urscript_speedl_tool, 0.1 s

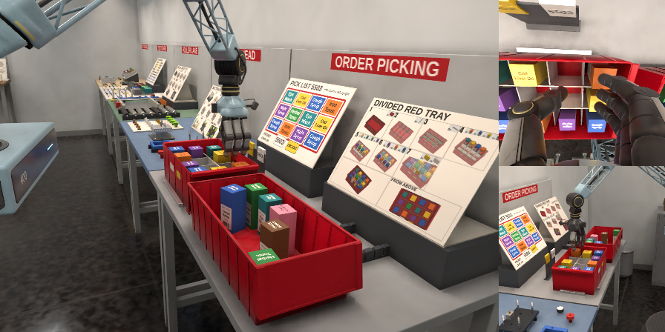R -54 330 1199, 2 100 -3, 41 -3 -91, 50, tips 0 -37 176, 30 37 178, 0 37 178, -30 36 178. Base. Camera 508, 1 31 95, 100 -2 0

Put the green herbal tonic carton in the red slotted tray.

speedl(in_tool([-0.014, 0.259, 0.012, -0.02, 0.00, -0.05]), a=5)
rq_move(169)
set_thumb([0.000, 0.000, 0.000])
set_index([0.000, 0.000, 0.000])
set_middle([0.000, 0.000, 0.000])
set_ring([0.000, 0.000, 0.000])
set_base([0.000, 0.000, 0.00])
